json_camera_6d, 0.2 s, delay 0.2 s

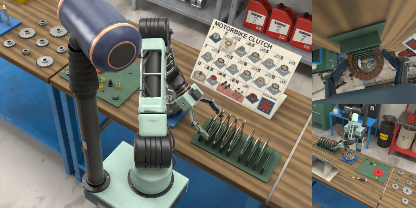R 234 86 1537, 66 74 11, 55 -58 60, 123. Base. Camera 2113, 5 -69 -72
{"arm": {"position": [0.234, 0.086, 1.537], "rotation": [-0.506, 0.334, 0.795, 0.554, -0.581, 0.597], "gripper": 0.123}, "base": [0.000, 0.000, 0.000]}

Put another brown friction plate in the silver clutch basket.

{"arm": {"position": [0.235, 0.080, 1.531], "rotation": [-0.506, 0.334, 0.795, 0.554, -0.581, 0.596], "gripper": 0.113}, "base": [0.000, 0.000, 0.000]}
